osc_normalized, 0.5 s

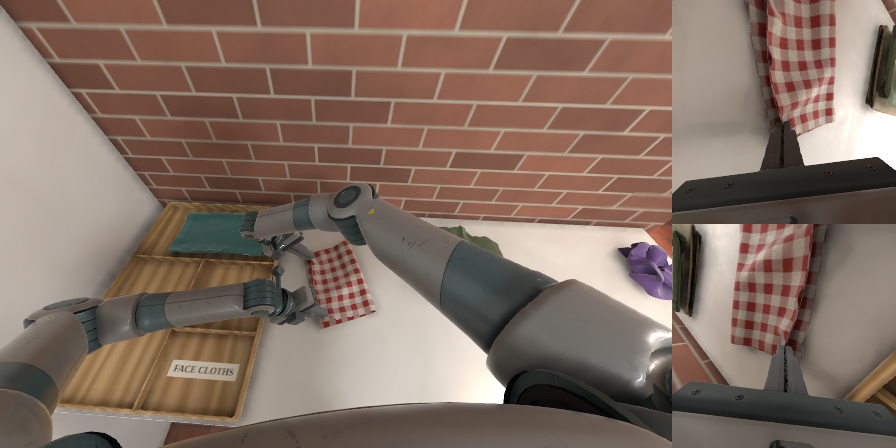R 606 35 826, 9 -52 -85, -16 83 -53, 3. L 393 4 827, 9 -52 -85, 15 -83 53, 3. Base. Head -7 51. Camera 132 -6 1578, 63 -7 -78, -11 -99 0

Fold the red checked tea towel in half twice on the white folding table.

[-0.008, 0.030, -0.003, 0.000, 0.000, 0.000, 0.91, -0.025, 0.005, -0.008, 0.000, 0.000, 0.000, 1.00, 0.000, 0.000, 0.000, 0.000, 0.000]
